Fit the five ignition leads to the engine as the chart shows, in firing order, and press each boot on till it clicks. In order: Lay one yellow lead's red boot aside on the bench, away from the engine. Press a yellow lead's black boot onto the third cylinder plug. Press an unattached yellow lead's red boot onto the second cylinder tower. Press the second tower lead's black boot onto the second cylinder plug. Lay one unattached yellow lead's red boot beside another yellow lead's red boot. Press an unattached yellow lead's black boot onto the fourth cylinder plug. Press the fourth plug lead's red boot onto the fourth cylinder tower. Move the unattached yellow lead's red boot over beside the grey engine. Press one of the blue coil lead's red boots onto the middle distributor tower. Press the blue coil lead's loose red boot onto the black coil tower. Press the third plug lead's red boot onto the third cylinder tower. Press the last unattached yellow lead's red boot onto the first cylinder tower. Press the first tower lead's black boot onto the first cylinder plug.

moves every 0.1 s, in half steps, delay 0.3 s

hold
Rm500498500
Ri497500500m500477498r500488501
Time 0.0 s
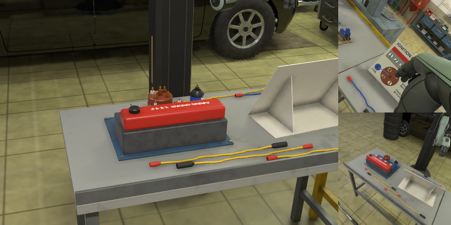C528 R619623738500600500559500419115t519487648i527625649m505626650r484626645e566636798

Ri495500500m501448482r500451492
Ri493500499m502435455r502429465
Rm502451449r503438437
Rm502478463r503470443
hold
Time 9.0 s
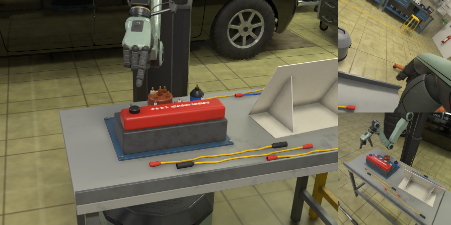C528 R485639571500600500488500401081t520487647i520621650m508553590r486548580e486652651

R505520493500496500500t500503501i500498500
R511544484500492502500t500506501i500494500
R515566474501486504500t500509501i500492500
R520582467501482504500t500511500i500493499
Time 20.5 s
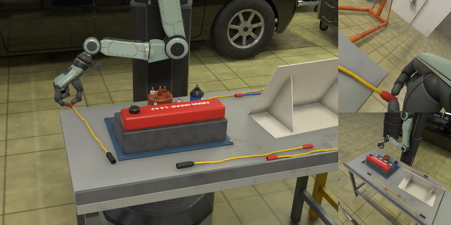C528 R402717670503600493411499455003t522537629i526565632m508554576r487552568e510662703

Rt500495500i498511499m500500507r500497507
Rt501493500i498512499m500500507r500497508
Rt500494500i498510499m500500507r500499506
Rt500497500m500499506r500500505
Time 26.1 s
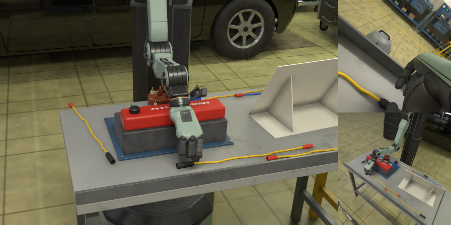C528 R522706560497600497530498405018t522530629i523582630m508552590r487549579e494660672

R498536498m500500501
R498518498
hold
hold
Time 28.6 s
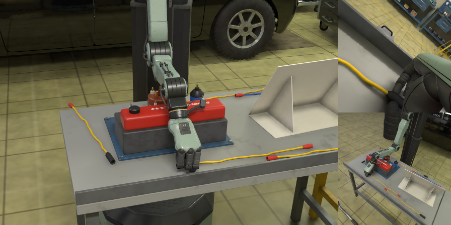C528 R521716559496600499530500405008t522532629i524567631m508552589r487549579e494660672

R502504500m500500496r500500497
Rm500500496r500500497
Rt500501499m500500496r500501497
hold
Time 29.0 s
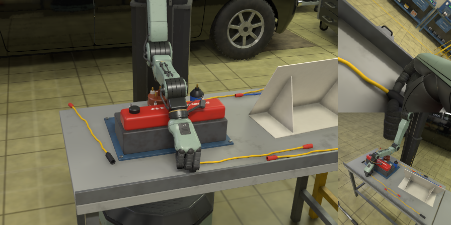C528 R521717559496600499530500405006t523535628i525568630m508552584r487549575e494660672

Rm500501497r500501498
R498502500t500502499i500494498r500501498
R491496496t500506498i501491496
R480490490t501508497i502489495m500501499r500501498
R468488484m500501498
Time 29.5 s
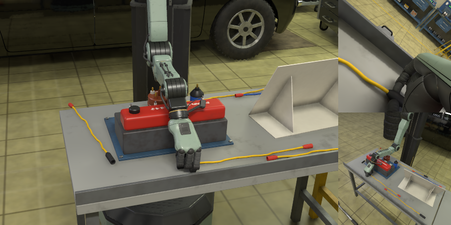C528 R521717559496600499530500405006t522535628i525568630m508553580r487550571e494660672

R461488479t500509496i502488494r500501498
R445488472500496500500i502488494
R430488465500494500500
R421494463500494500500
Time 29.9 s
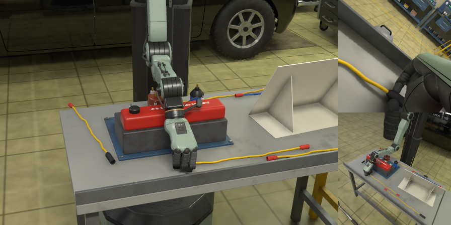C528 R517715558496600499530500405005t523537629i525568631m508554578r487551569e493660671

R417498464500494500500
R416498466
R416496468498502502500
R414496470496504503500
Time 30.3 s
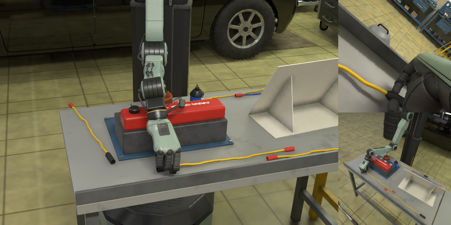C528 R503713550496600499534500406005t522537629i526567631m508554576r487551567e489658664

R413500471498506502500
R412500469498508502500
R412498469499510504500
R411500473499512504500t502509496m500500499
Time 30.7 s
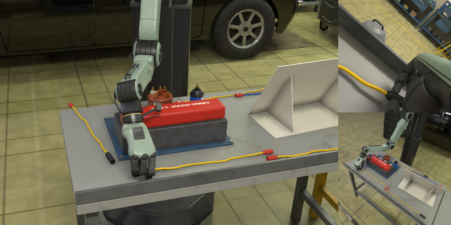C528 R484713543496600498534500406005t522537629i526567631m508554576r487551567e483655657

R409500475499512504500
R409502475498510502500
R411504473498510502500
R409508473498510502500
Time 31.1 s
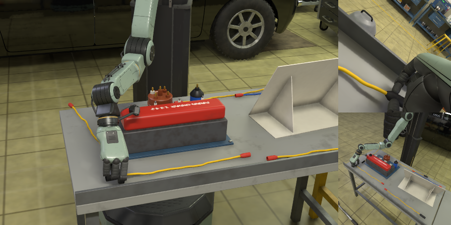C528 R464713537494600498527500404005t522537629i526567631m508554576r487551567e476650649

R409508475498510502500
R418506478498508502500
R431506479500508502500
R446504484500506502500
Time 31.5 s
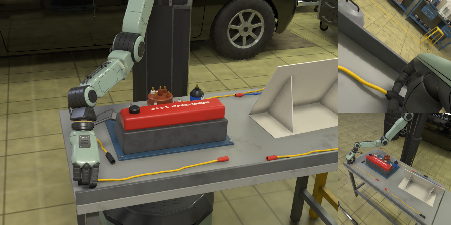C528 R444714531493600498520500402005t522537629i526567631m508554576r487551567e467642641

R461504489498504502500
R480502494
hold
hold
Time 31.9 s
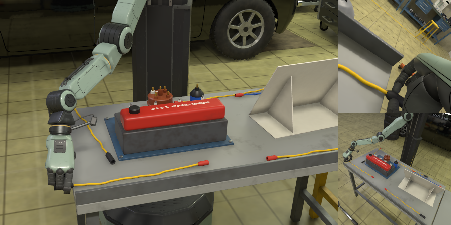C528 R428716527492600499514500401005t522537629i526567631m508554576r487551567e457631631

R500500500
hold
R500502500
R502504500502498491500
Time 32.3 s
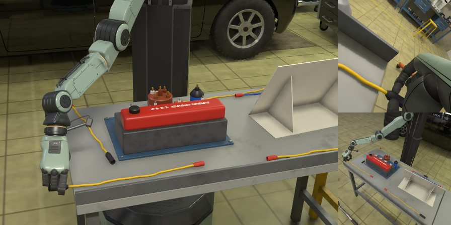C528 R425716527491600499513500401005t522537629i526567631m508554576r487551567e456629630

R504504501503496485500
R502502502501496485500t501507497i501491496
R501502504502498491500t500502499i500497499
R500496502t500499500i500501500e498498498
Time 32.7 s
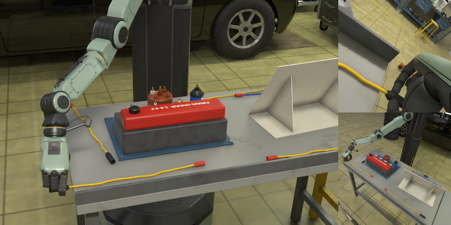C528 R426717526495600499514500401005t522537629i526567631m508554576r487551567e454626628

R504500501499498504500e517546525
R506500501498498511500t500499500i500500499
R506498499497498515500t500499499i500500499
R504498499497498515500t500497499i500503499
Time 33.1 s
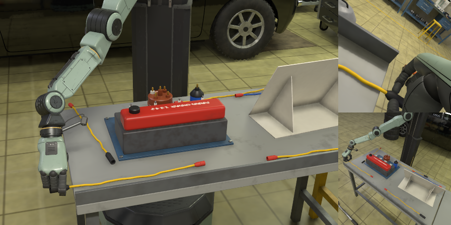C528 R426717527500600500516500401006t522536629i526569632m508554576r487551567e450618623

R506496501496498521500t500493501i499509499m500499504r500499503
R508494500494498530500t500490501i498514499m500498508r500497507
R509496502493498534500t500495500i498510500m500498509r500497509
R509494502493498536500t500500499m500499509r500498508
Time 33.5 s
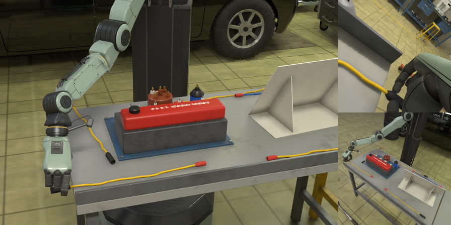C528 R427716527489599498517500402010t522534628i526571631m508554576r487551567e456629630

R509496502493498536500t500503499i499500500m500500506r500500505
R508498500493498534500t500504500m500501504r500500503
R508498500493498534500
R509498502493498536500m500500501r500500501
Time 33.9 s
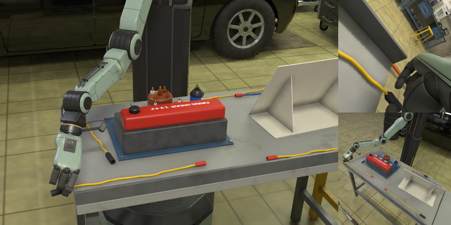C528 R427715527464593493519500402020t522528629i524582631m508552586r487548577e465640638

R506498501493498536500
R506498499492498532500
R504498499496498521500
hold
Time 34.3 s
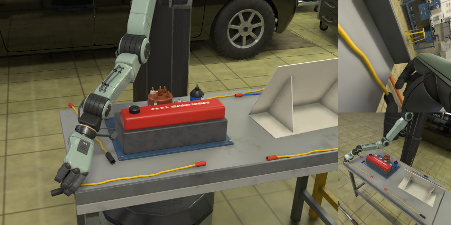C528 R428714527442580488520500402017t522531629i523582631m508552589r487548579e473646644

hold
hold
R494512499500496500500
R489522496498492502500
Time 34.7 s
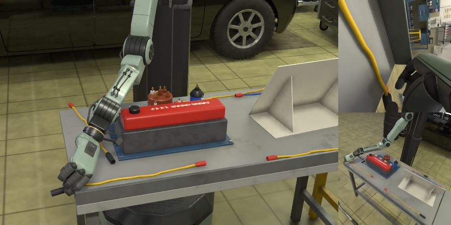C528 R428713527432572485522500402017t522531629i523582631m508552589r487548579e476648646

R487524495499490504500
R487520496498490502500
R492512500
hold
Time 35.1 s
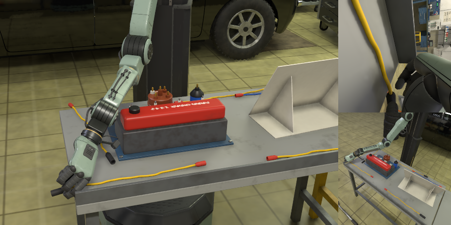C528 R427716526432571482525500403017t522531629i523582631m508552589r487548579e475647645

hold
Rt500501500i500498500
Rt500504500i501495500
hold
Rt500504500i501495500
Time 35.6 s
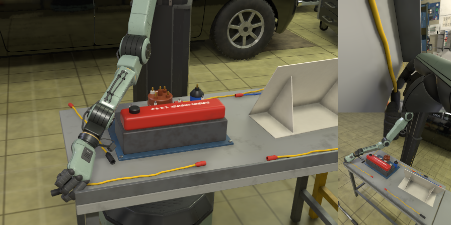C528 R425718526432570479529500404017t522531629i523582631m508552589r487548579e473646644

Ri500495500
Ri500495500
Rt500502500i500495500
Rt500503500i501495500
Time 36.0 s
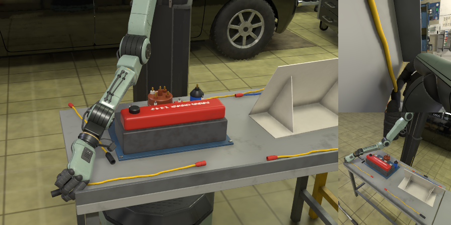C528 R425718526432570479529500404011t522535629i524577631m508552589r487548579e473646644

Rt500499500i500499500
Rt500501498i500498498m500500499r500500499
Rt500503497i500496497m500500497r500500497
Rt501506497i501495497m500500496r500500496
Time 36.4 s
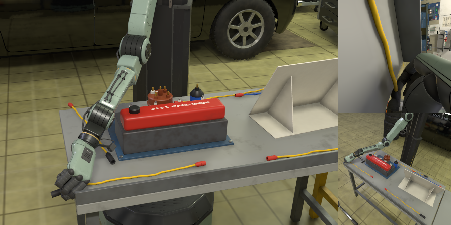C528 R425718526432570479529500404006t522537629i524572631m508552589r487548579e473646644

Rm500500496
Ri501495498m500500496r500500497
Rt500505499m500500496r500500497
Ri501494498m500500496r500500497
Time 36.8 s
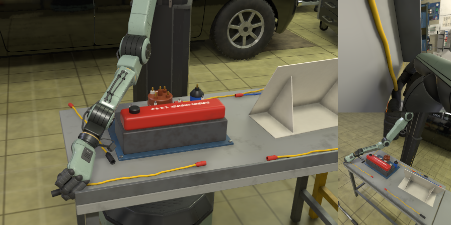C528 R425718526432570479529500404005t522537628i524571630m508552587r487548577e473646644

R500496500500500502500t500507498i501493497m500500496r500501497
R498478500497506507500t501513495i502487494m500500497r500501497
R494456501494512511500t502517492i504483491m500501497r500501497
R496434503491516516500t502517492r500501497
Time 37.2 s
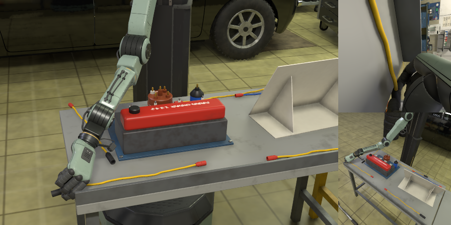C528 R425718526432570479529500404005t523538628i524571630m508552582r487548573e473646644

R503418504487520519500t502518492i504482490m500501498r500501498
R516412517482524520500m500501498r500501498
R527412531479526518500r500502499
R534414548476526513500
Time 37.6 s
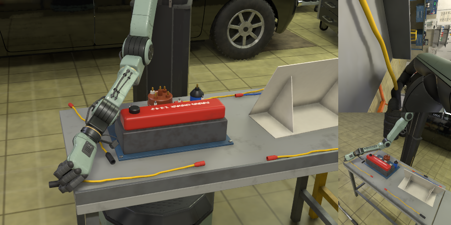C528 R424709526426564482522498402004t523539628i524570631m508553578r487550569e476649647

R537416560475526507500
R533428565475526499500
R529436562474526493500
R529448562473526489500
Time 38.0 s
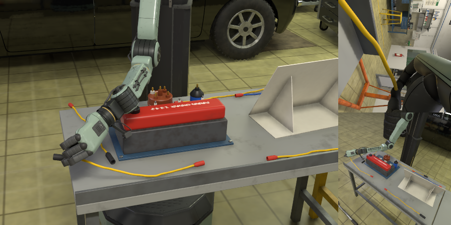C528 R429689533416553487505484401004t523539628i524570631m508554576r487552568e483654656

R533456563475526487500
R536462566478524484500
R540468567478524482500
R542476567478524480500
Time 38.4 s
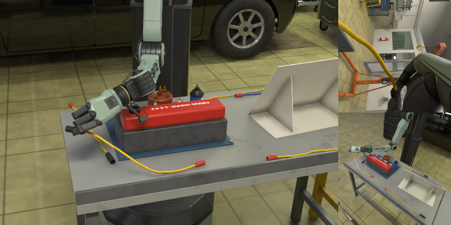C528 R436675547417555492485464408004t523539628i524570631m508554576r487552568e488659667

R544482567480524480500
R546488564480524480500
R547492560480524480500
R546496558480524480500
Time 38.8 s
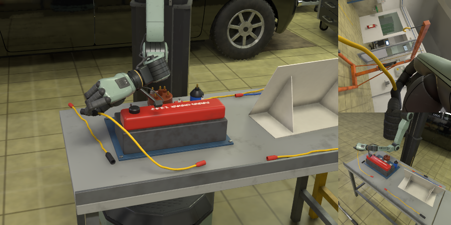C528 R445668562424565494465452420004t523539628i524570631m508554576r487552568e490662676

R548498554482526479500
R548502554482524479500
R548504554481522477500
R547506552481522475500
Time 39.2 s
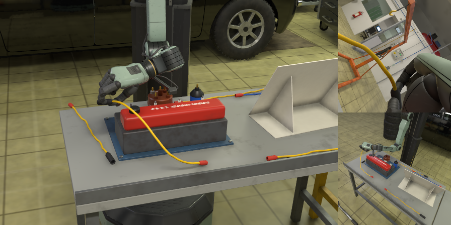C528 R455666575434575494445446436004t523539628i524570631m508554576r487552568e492663682

R545504550479520476500
R544504546479518476500
R543506542478516474500
R538506537478512472500
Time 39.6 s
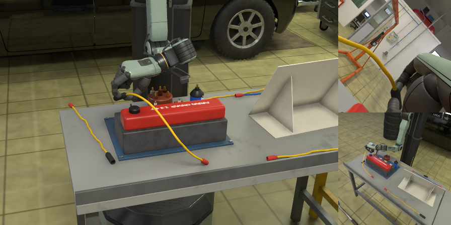C528 R466667587446584491427449456004t523539628i524570631m508554576r487552568e493663686

R533506534478510472500
R529508533478508472500t501517492i504482488
R529510531478506472500
R529510531478504470500
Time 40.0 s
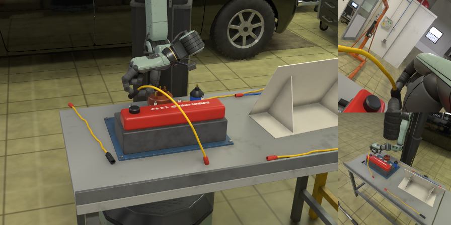C528 R476668595461590480414457474004t523539628i524570631m508554576r487552568e492664692

R529508533478504470500
R527506531478504470500
R526502529478504470500
R526498529478504470500
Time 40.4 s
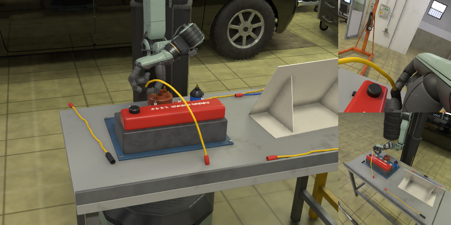C528 R483670602480591465405473484004t522539628i524570631m508554576r487552568e488665700

R524494526480504471500
R513496516488502482500
R505498505
hold
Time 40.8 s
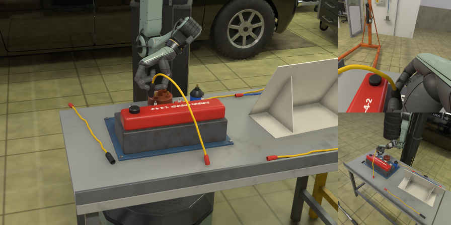C528 R490670608498586449401493491004t522539628i524570631m508554576r487552568e483664710

hold
hold
hold
hold
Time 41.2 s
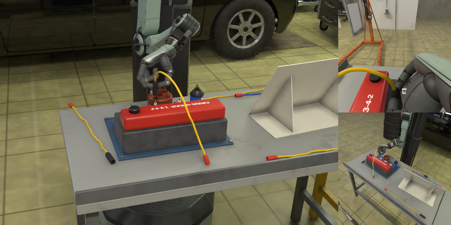C528 R492670610505583444400500492004t522539628i524570631m508554576r487552568e480663713

hold
R500506500494500501500
R502510502488500502500
R503512504484500503500
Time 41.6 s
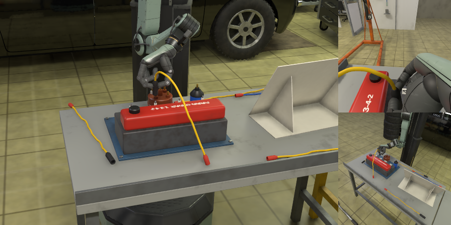C528 R492670610505583445400500492004t522539628i524570631m508554576r487552568e481663713

R501508504488500502500
hold
hold
hold
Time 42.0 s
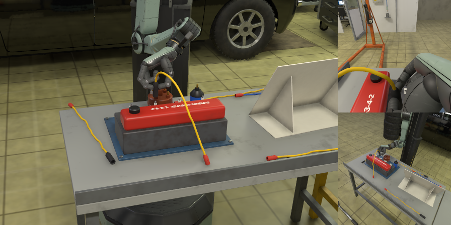C528 R493671610503579439400497492004t522539628i524570631m508554576r487552568e477663717

R500500500
R500504502496506501500
R502508502494516499500t503517493
R504510501491524498500
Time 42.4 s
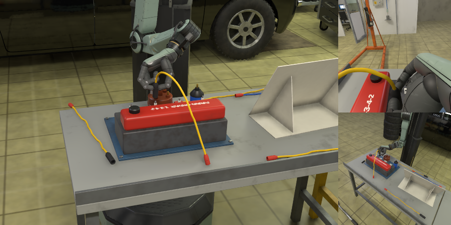C528 R493672610503578437400497492004t522539628i524570631m508554576r487552568e476662718

R502512502491526498500
R500512502491524498500
R500510500495514497500
R500510500
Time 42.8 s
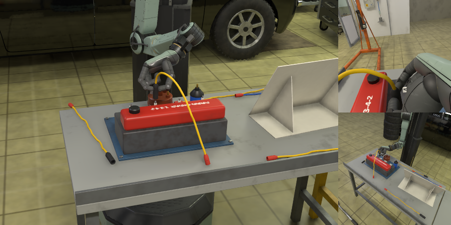C528 R493673610496575434400497503004t522539628i524570631m508554576r487552568e477663715

R500512500
R500512500
R500512500
R500512502
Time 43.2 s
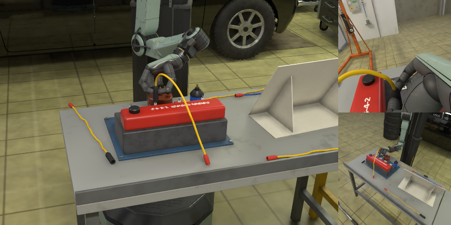C528 R492676610490572432401499514004t523539628i524570631m508554576r487552568e479663712

R500512502
R502512500
R502512500
R502508500
